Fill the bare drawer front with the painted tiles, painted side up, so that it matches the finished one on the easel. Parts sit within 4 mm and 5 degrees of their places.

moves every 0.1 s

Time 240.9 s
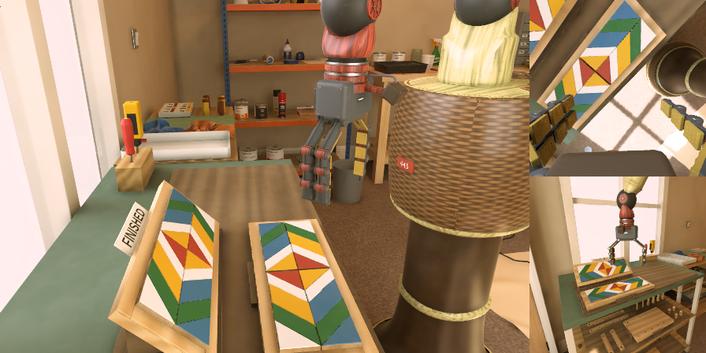C521 R534564406503600504561495579132e579414449

hold
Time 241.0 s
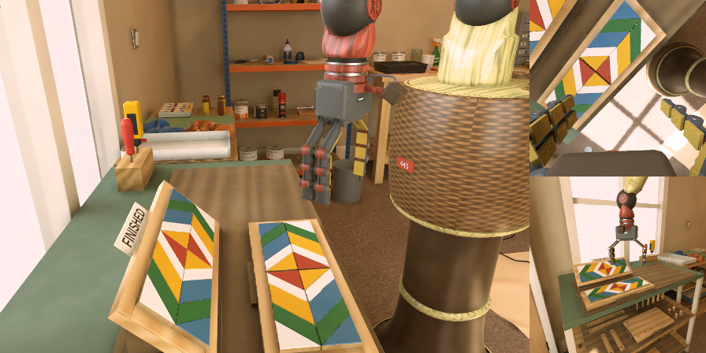C521 R534564406503600504561495579132e579414449

done
